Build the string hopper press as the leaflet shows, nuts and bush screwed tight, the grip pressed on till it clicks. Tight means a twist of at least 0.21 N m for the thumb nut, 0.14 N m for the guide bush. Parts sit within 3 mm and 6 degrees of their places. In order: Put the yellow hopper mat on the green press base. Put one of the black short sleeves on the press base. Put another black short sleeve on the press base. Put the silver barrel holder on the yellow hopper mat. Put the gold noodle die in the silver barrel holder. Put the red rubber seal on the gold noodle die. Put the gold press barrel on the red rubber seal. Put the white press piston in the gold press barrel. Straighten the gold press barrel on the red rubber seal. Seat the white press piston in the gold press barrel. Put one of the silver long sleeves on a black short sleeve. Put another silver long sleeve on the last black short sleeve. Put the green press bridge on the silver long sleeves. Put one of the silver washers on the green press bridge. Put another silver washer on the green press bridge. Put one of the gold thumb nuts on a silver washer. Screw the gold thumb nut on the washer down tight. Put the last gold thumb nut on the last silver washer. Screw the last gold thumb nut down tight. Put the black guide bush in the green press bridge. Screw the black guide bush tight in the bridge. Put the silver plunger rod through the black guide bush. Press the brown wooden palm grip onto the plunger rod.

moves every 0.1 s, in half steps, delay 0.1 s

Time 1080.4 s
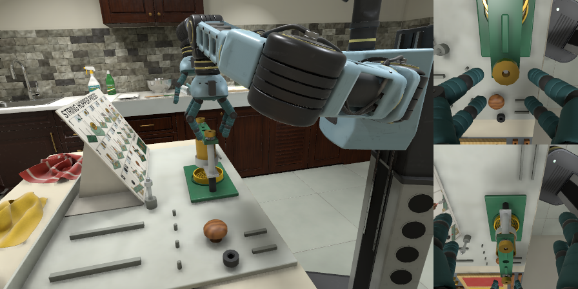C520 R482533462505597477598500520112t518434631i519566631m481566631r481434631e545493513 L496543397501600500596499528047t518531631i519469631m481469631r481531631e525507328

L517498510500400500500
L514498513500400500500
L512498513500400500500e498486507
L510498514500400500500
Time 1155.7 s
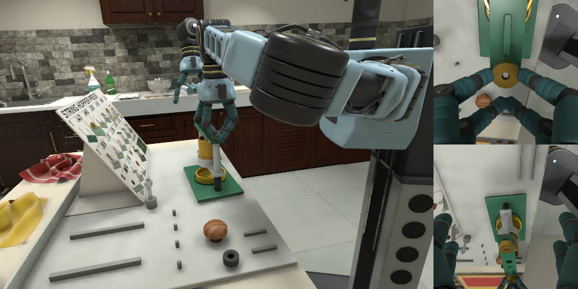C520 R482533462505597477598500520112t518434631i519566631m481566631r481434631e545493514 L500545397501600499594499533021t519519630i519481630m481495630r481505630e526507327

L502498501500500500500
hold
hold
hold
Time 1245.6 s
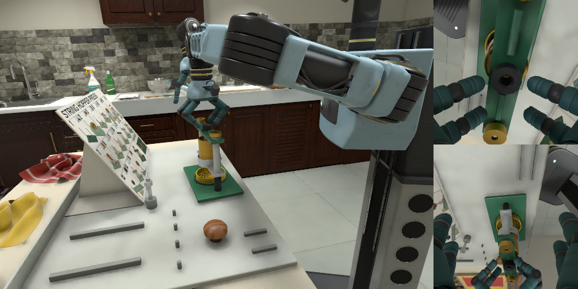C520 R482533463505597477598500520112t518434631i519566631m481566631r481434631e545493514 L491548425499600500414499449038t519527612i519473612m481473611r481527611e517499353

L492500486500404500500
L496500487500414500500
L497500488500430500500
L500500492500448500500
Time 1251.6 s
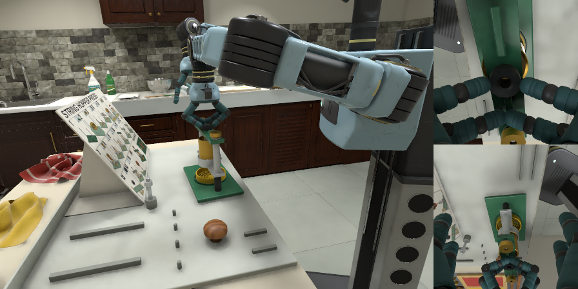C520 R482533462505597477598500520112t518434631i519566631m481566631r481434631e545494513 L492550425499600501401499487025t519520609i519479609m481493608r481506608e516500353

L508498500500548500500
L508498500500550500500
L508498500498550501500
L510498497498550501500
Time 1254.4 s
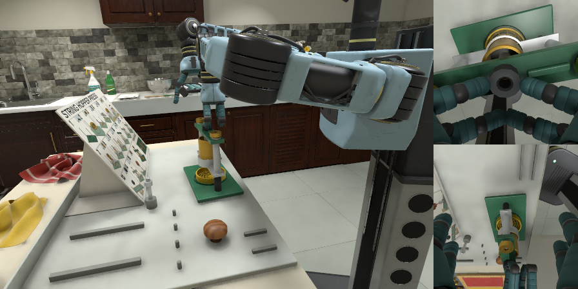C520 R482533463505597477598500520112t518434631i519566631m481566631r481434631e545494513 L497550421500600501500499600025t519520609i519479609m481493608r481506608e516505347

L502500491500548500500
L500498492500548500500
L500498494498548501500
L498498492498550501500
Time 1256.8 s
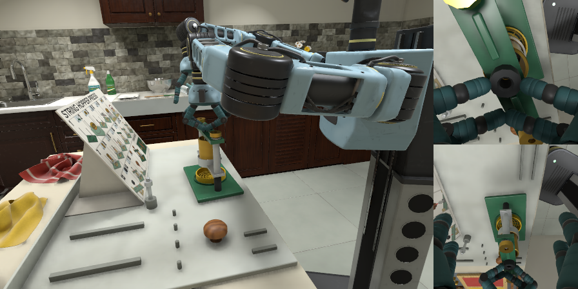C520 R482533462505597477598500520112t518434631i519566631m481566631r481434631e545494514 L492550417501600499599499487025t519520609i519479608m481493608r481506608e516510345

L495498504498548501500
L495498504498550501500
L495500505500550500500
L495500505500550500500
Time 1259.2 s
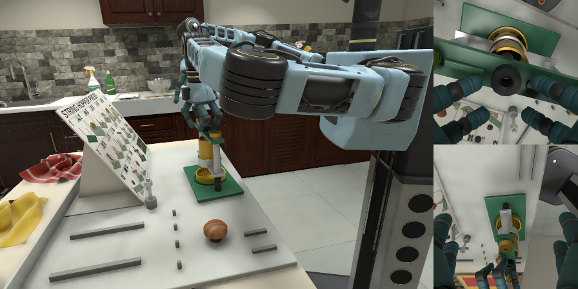C520 R482533463505597477598500520112t518434631i519566631m481566631r481434631e545494513 L489549419500600500555500416042t519530614i519472612m481474611r481526611e515510348

Lt500499500i500501500
Lt500497499i500504499m500503499r500497499
Lt500496499i500506498m500506498r500494498
Lt500496498
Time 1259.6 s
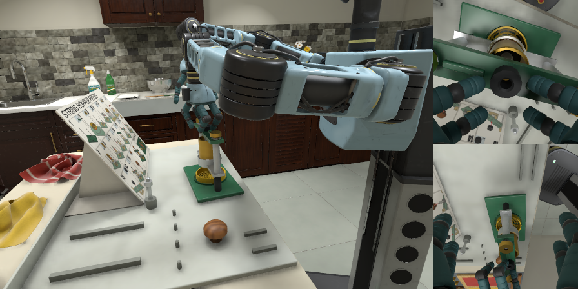C520 R482533463505597477598500520112t518434631i519566631m481566631r481434631e545494513 L489550419500600499554499416037t519528613i519474611m481474611r481526611e515510348

L501498498500492500500i500502499m500503499r500497499
L503496495500476500500t500502500i500495502m500495502r500505502
L506492492500452500500t500503500i500495502
L511492489501428502500
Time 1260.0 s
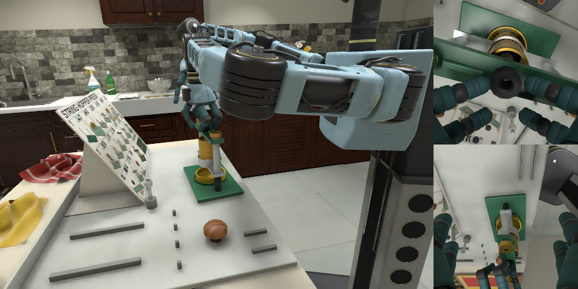C520 R482533463505597477598500520112t518434631i519566631m481566631r481434631e545494513 L489550419500600499558499419031t519525611i519477609m481478610r481522610e515510348

L516492489501410502500t500501500
L516494491500402500500m500499500r500501500
L517496493500400500500
L518498497500400500500
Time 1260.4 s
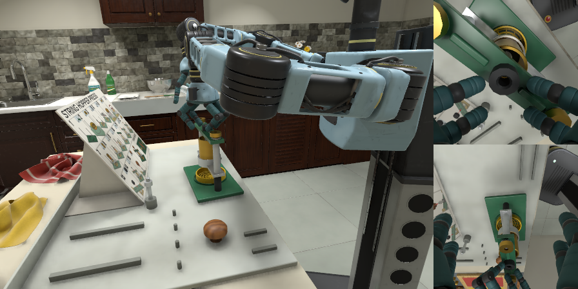C520 R482533462505597477598500520112t518434631i519566631m481566631r481434631e545494513 L491549417500600499592499461037t519527611i519473611m481473611r481527611e516509346

L518498499500400500500
L519498501500398500500e503488497
L518498503500398500500
L516500506500398500500
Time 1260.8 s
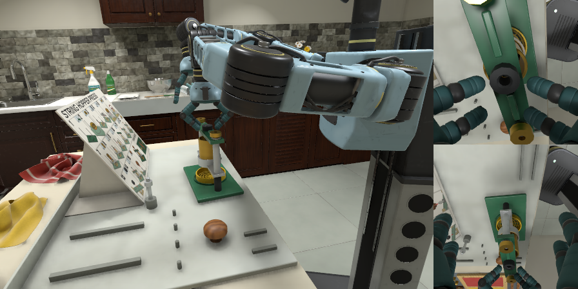C520 R482533463505597477598500520112t518434631i519566631m481566631r481434631e545494513 L493548417501600499599500511037t519527611i519473611m481473611r481527611e516509345

L517500510502398499500
L515500510502400499500
L513498511500400500500
L512498513500400500500
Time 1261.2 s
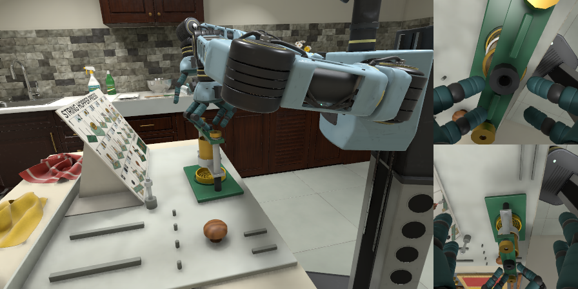C520 R482533463505597477598500520112t518434631i519566631m481566631r481434631e545494513 L495549418501600500571499570037t519527611i519473611m481473611r481527611e517507346

L509498516500398500500
L507500517501398502500
L505500517501398502500e498484515
L502500516500400500500
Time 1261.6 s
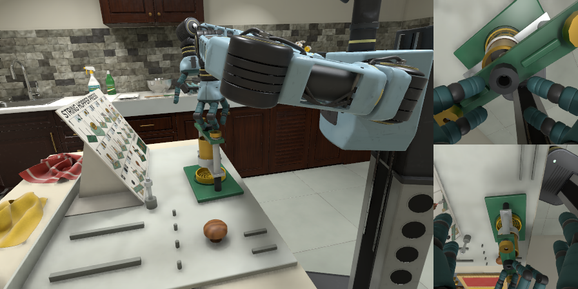C520 R482533463505597477598500520112t518434631i519566631m481566631r481434631e545494513 L496548420501600500526499596037t519527611i519473611m481473611r481527611e516506347

L500498516500400500500
L498498515500400500500
L496498514500398500500
L494500514500398500500
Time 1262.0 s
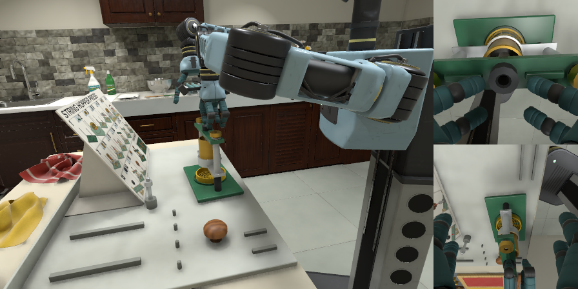C520 R482533463505597477598500520112t518434631i519566631m481566631r481434631e545493514 L497548422500600501468500595037t519527611i519473611m481473611r481527611e516503350

L491500513501398502500
L490498509501400502500
L490498507501400502500e503486510
L489498505500400500500
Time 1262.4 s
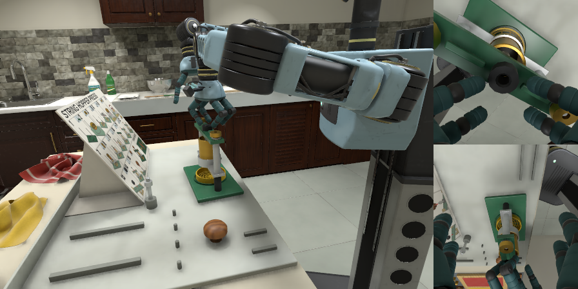C520 R482533463505597477598500520112t518434631i519566631m481566631r481434631e545493514 L495549425500600501420499560037t519527611i519473611m481473611r481527611e516502352

L487498504500398500500
L485498500500398500500
L487498497500400500500
L488498495501400502500
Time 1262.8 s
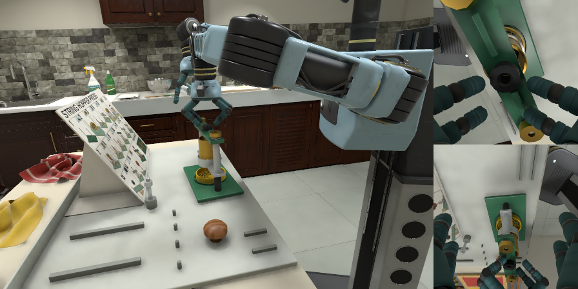C520 R482533463505597477598500520112t518434631i519566631m481566631r481434631e545494513 L493548425499600500400499505037t519527611i519473611m481473611r481527611e516500353

L488498495501400502500
L488498493501398502500
L489500491500398500500
L490498488500398500500e505486496
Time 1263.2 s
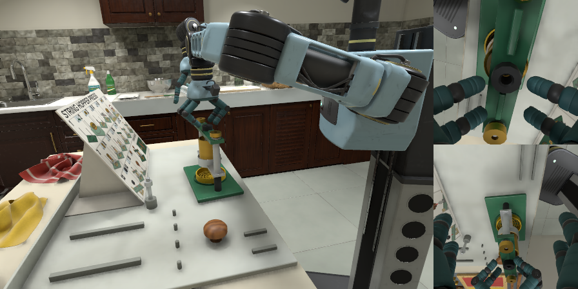C520 R482533463505597477598500520112t518434631i519566631m481566631r481434631e545494513 L491548425499600500414499449037t519527611i519473611m481473611r481527611e517498353

L492498486500404500500
L494498485500414500500
L497500488500430500500
L500500492500448500500
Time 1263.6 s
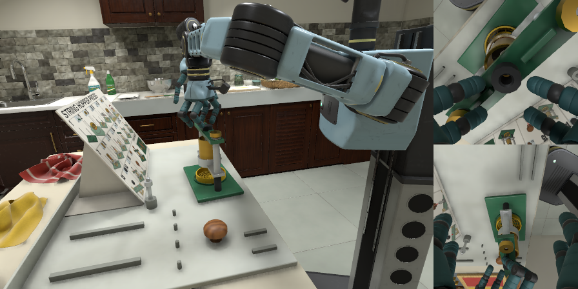C520 R482533463505597477598500520112t518434631i519566631m481566631r481434631e545494514 L489548423499600499455499411037t519527611i519473611m481473611r481527611e518496352

L501500496500466500500
hold
hold
hold
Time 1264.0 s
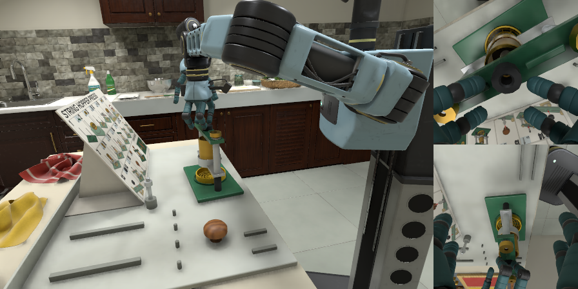C520 R482533463505597477598500520112t518434631i519566631m481566631r481434631e545494514 L488548422499600499479499402037t519527611i519473611m481473611r481527611e518495352

hold
L501502498
L501506498
L501510496t500498499i500503499m500503499r500497499
L501508498i500501498m500502498r500499498
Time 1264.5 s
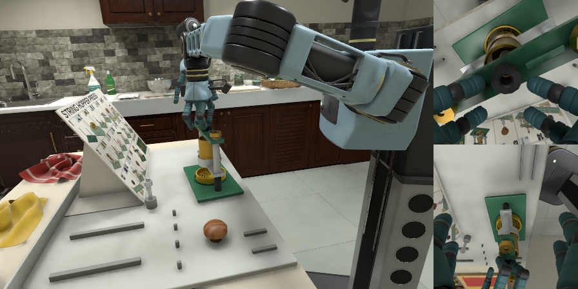C520 R482533463505597477598500520112t518434631i519566631m481566631r481434631e545494514 L488549422499600499479499402037t519527611i519473611m481473611r481527611e518495352

Li500503499m500503499r500497499
L502502499t500501500i500499500m500499500r500501500
Lt500498499i500502499m500502499r500497499
Lt500497499i500503499m500503499
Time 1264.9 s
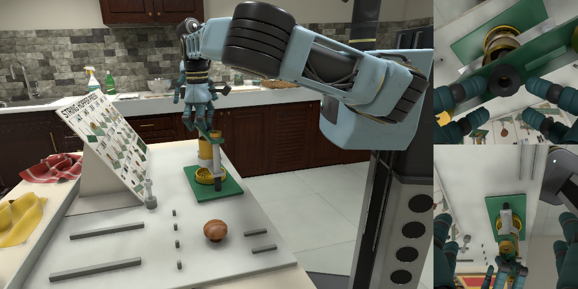C520 R482533463505597477598500520112t518434631i519566631m481566631r481434631e545494514 L488550422499600499479499402034t519526610i519475610m481475610r481525610e518496351

Lm500503499
Lt500494499i500505499m500506499r500494499
Li500500499m500505500
Lt500495500m500505500r500495500
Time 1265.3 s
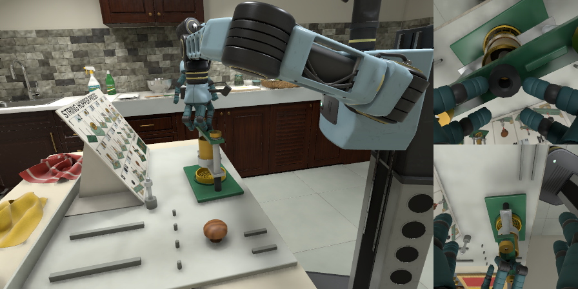C520 R482533463505597477598500520112t518434631i519566631m481566631r481434631e545494514 L488550422499600499479499402028t519522609i519477609m481478609r481522609e518496351

Lt500501500i500499500m500505500r500495500
Lm500505500r500495500
Lm500505500r500495500
Lm500505500r500495500
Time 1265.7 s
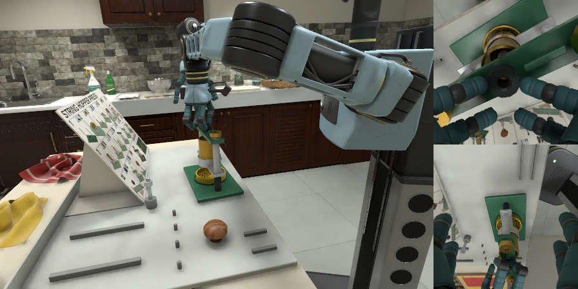C520 R482533462505597477598500520112t518434631i519566631m481566631r481434631e545494514 L488550422499600499479499402029t519521609i519476609m481485609r481515609e518496351

Lm500505500r500495500
Lm500505500r500495500
Lm500505500r500495500
Lm500505500r500495500
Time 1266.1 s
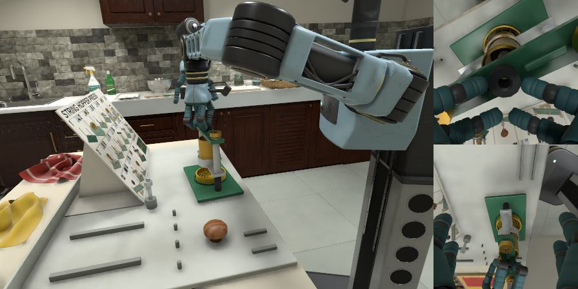C520 R482533463505597477598500520112t518434631i519566631m481566631r481434631e545494514 L488550422499600499479499402029t519521609i519476609m481491609r481509609e518496351

Lt500499499i500501499m500500499r500500499
Lt500497498i500505498m500502498r500498498
Lt500495498i500507497m500504497r500496497
Lm500504497
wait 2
L504498501501516502500
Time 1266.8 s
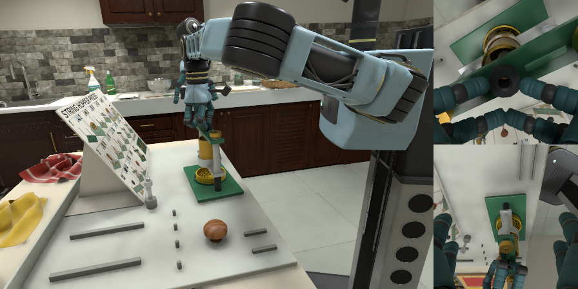C520 R482533463505597477598500520112t518434631i519566631m481566631r481434631e545494514 L488550422499600499479499402025t519519609i519478609m481494608r481506608e518496351

L505498505501532502500
L504498507500544500500
L506496507500548500500
L506496507500550500500
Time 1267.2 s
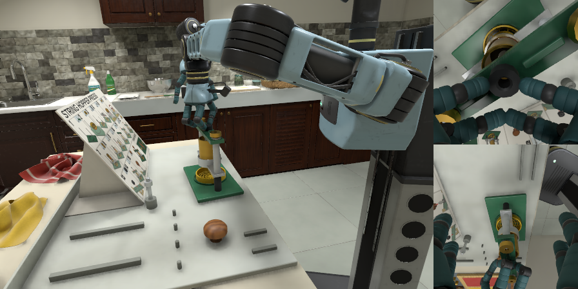C520 R482533463505597477598500520112t518434631i519566631m481566631r481434631e545494514 L488550423499600499462499407025t519519609i519478609m481494608r481506608e518496351

L508498506500550500500
L508498506500550500500
L508498506500548500500
L508498506500548500500
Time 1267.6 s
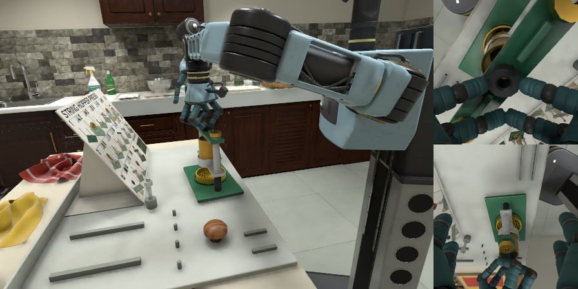C520 R482533463505597477598500520112t518434631i519566631m481566631r481434631e545493514 L489550424499600500437499422025t519519609i519478609m481494608r481506608e517498352

L509498504500548500500
L509498504500550500500
L511498503500550500500
L511498503500550500500
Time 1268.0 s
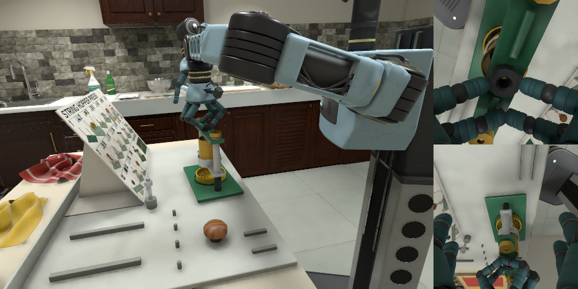C520 R482533463505597477598500520112t518434631i519566631m481566631r481434631e545493514 L490550425499600500418499443025t519519609i519478609m481494608r481506608e517499353

L511498503500548500500
L511498501500548500500
L511498501500548500500
L511498501500548500500e501500502
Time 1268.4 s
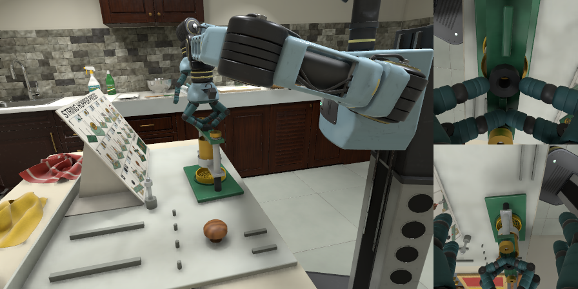C520 R482533463505597477598500520112t518434631i519566631m481566631r481434631e545493514 L491550425499600500405499469025t519519609i519478609m481494608r481506608e516499353

L513498501500548500500
L512498499500550500500
L512498499500550500500
L510498499500550500500
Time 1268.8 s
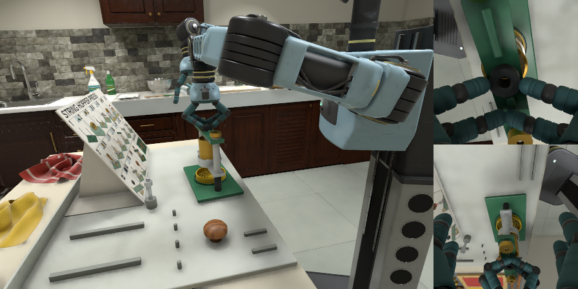C520 R482533463505597477598500520112t518434631i519566631m481566631r481434631e545494513 L492550425499600500400499498025t519519609i519478609m481494608r481506608e516500353

L510498499500548500500
L510498497500548500500
L509498495500548500500
L509498495500548500500
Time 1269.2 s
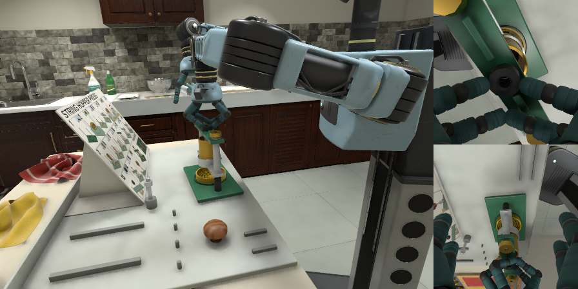C520 R482533463505597477598500520112t518434631i519566631m481566631r481434631e545494513 L494550425499600501404499526025t519519609i519478609m481494608r481506608e516501353

L509498493500548500500
L509498493500548500500
L509498493500550500500
L509500493500550500500
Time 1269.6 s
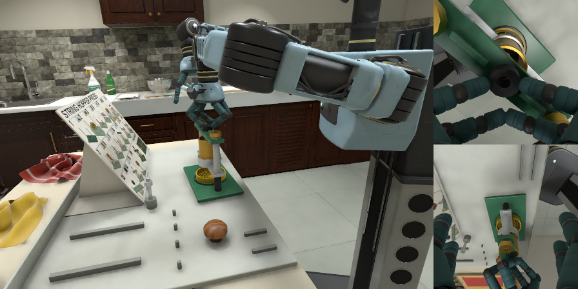C520 R482533463505597477598500520112t518434631i519566631m481566631r481434631e545494513 L495550425500600501415499552025t519519609i519478609m481494608r481506608e516502352

L509500493500550500500
L508500492500548500500
L508498492500548500500
L506498492500548500500
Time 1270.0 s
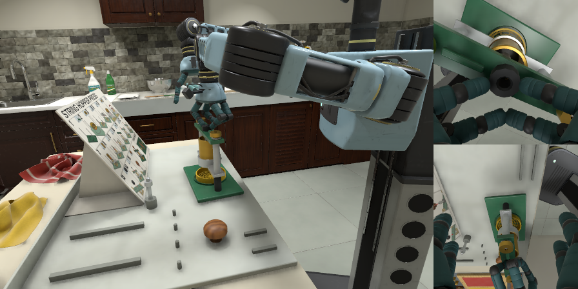C520 R482533463505597477598500520112t518434631i519566631m481566631r481434631e545494513 L496550424500600501436499577025t519519609i519478609m481494608r481506608e516503351

L506498492500550500500
L506500490500550500500e500500494
L506500492500548500500
L504500493500548500500
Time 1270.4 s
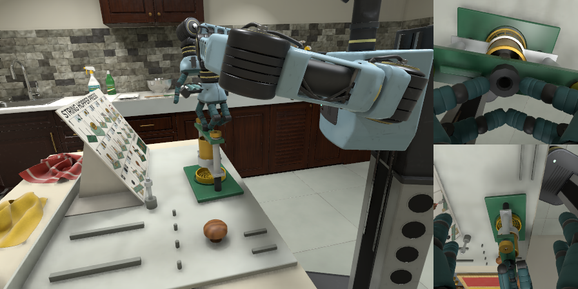C520 R482533463505597477598500520112t518434631i519566631m481566631r481434631e545494513 L497550423500600501458499591025t519519609i519478609m481494608r481506608e516504350

L504500493500546500500
L502500493500534500500
hold
hold
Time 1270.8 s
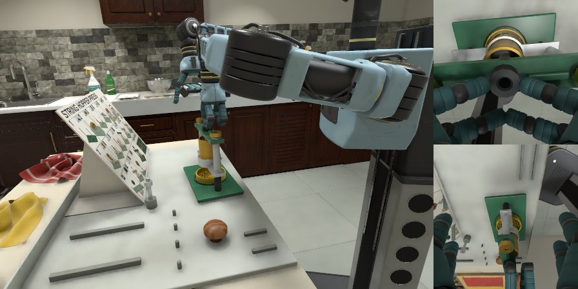C520 R482533463505597477598500520112t518434631i519566631m481566631r481434631e545493514 L497550421500600500481500598024t519519609i519479608m481494608r481506608e516504349

hold
hold
L503500497500516500500
L505500495500532500500
L504500493500544500500
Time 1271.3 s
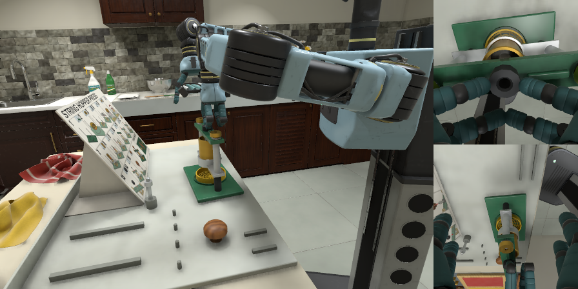C520 R482533463505597477598500520112t518434631i519566631m481566631r481434631e545493514 L497550421500600500484500599024t519519609i519479608m481494608r481506608e516504348

L504500493499548498500
L502500491499550498500t500498499i500503499m500502499r500498499
L500500492500550500500
L500500492500550500500
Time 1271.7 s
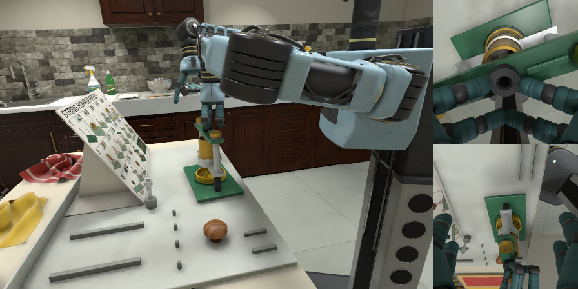C520 R482533463505597477598500520112t518434631i519566631m481566631r481434631e545493514 L497550420500600500510500599023t519519608i519479608m481494608r481506608e516505347

L498502492500550500500
L500500492499550498500i500503499m500503498r500497498
L498500492500550500500t500498500
L498502492500550500500i500503500
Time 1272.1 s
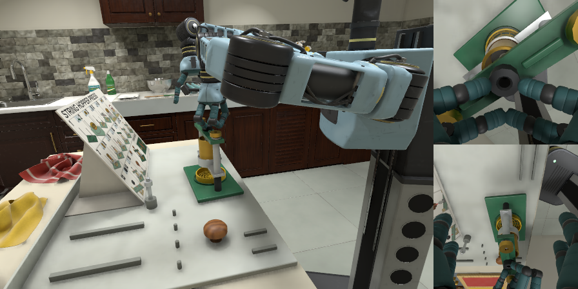C520 R482533462505597477598500520112t518434631i519566631m481566631r481434631e545493514 L496550419501600500542500591022t519518608i519480608m481494608r481506608e517506346

L498502492500550500500
L495504491499550498500
L496504493499548498500
L496506493499548498500
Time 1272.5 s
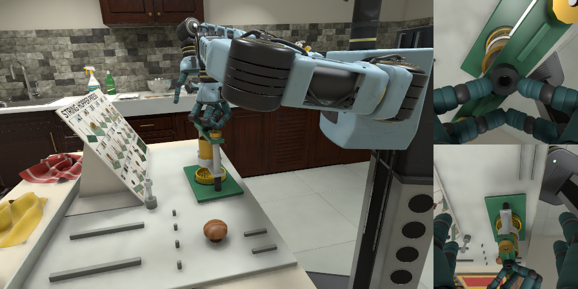C520 R482533463505597477598500520112t518434631i519566631m481566631r481434631e545493514 L496549418500600500563500577020t519517608i519481607m481494608r481506608e517507345

L496506493499548498500t500498500i500502500m500504498r500496498
L496506493500550500500
L494506493498550501500
L495506495498550501500i500503499m500505497r500496497e501500502
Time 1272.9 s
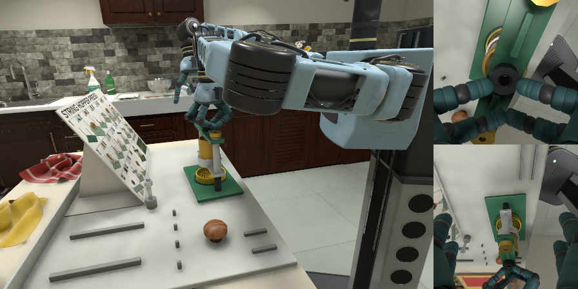C520 R482533463505597477598500520112t518434631i519566631m481566631r481434631e545493514 L495549417501600500582499557019t519516607i519481607m481494608r481506608e517508344

L493506496498550499500
L493506496498550499500
L493506496498550499500
L493506496498550501500
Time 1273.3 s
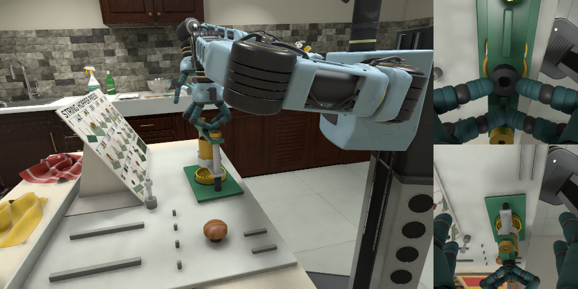C520 R482533463505597477598500520112t518434631i519566631m481566631r481434631e545494513 L494549417501600500595500530019t519516607i519481607m481494608r481506608e517508345

L492506494500550500500
L492506494500550500500
L493506496500548500500
L493506498498548501500
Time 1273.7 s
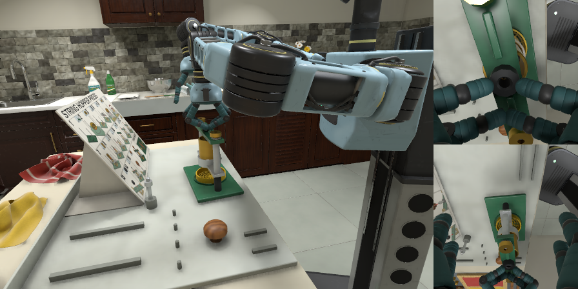C520 R482533463505597477598500520112t518434631i519566631m481566631r481434631e545494513 L492549417501600500600499502018t519516607i519482607m481494608r481506608e517509345

L493506498498550501500
L493506498498550501500
L493506498498550501500
L494506500498550501500
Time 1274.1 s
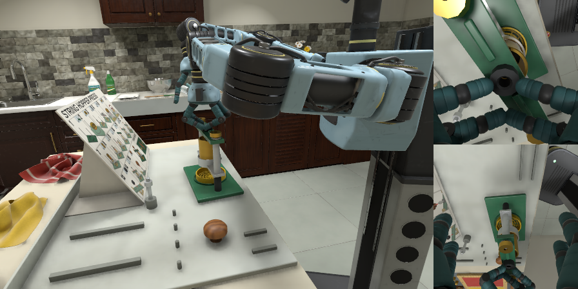C520 R482533463505597477598500520112t518434631i519566631m481566631r481434631e545494513 L491549417500600499595500470018t519516607i519481607m481494608r481506608e516510345

L494506502498550501500
L495506504498550501500
L493506504498550501500
L493506504500550500500
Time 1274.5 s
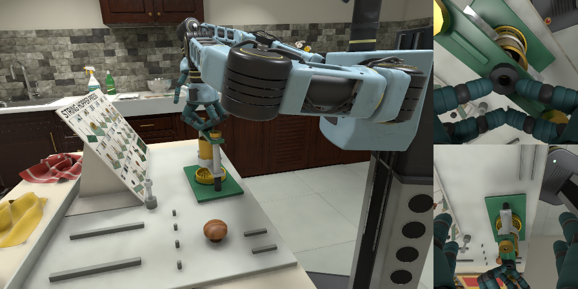C520 R482533463505597477598500520112t518434631i519566631m481566631r481434631e545494513 L490549417500600499585499447019t519516607i519481607m481494608r481506608e516510346

L493506504500550500500
L493506506500550500500e498498507
L493506506498546501500
L495506504499532502500
